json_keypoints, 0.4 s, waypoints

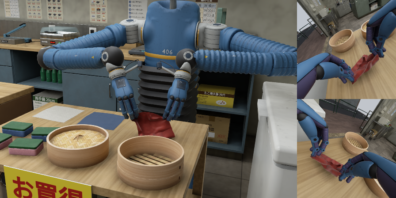R 711 31 830, -22 20 -96, 87 48 -10, 0, tips 15 36 144, 24 47 143, 6 46 143, -10 42 137. L 664 150 826, -3 -29 -96, -95 -29 11, 0, tips 14 -36 144, 23 -47 142, 6 -49 142, -10 -43 137. Camera 1719 410 1229, -91 -29 -30, -31 95 3
{"right": {"points": [737.5, 7.1, 944.4, 702.3, 25.9, 830.8, 719.8, 35.5, 828.7], "thumb": [14.9, 36.2, 143.5], "index": [23.5, 47.4, 143.3], "middle": [6.2, 46.1, 142.7], "ring": [-10.3, 41.6, 137.4]}, "left": {"points": [667.4, 184.6, 941.3, 654.9, 147.5, 827.4, 673.9, 153.3, 825.2], "thumb": [14.5, -35.7, 143.6], "index": [22.6, -47.4, 142.0], "middle": [6.3, -48.5, 141.9], "ring": [-10.3, -43.0, 137.2]}}

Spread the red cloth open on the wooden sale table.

{"right": {"points": [725.2, 25.5, 1004.7, 686.9, 40.7, 891.5, 704.8, 49.6, 888.5], "thumb": [15.9, 48.0, 142.5], "index": [21.2, 38.8, 139.4], "middle": [6.0, 42.4, 140.9], "ring": [-10.3, 42.4, 137.4]}, "left": {"points": [657.1, 204.2, 1005.3, 639.2, 167.0, 892.2, 658.6, 172.4, 889.2], "thumb": [14.8, -41.0, 143.4], "index": [21.9, -44.6, 140.9], "middle": [6.1, -47.0, 140.8], "ring": [-10.3, -42.9, 137.2]}}
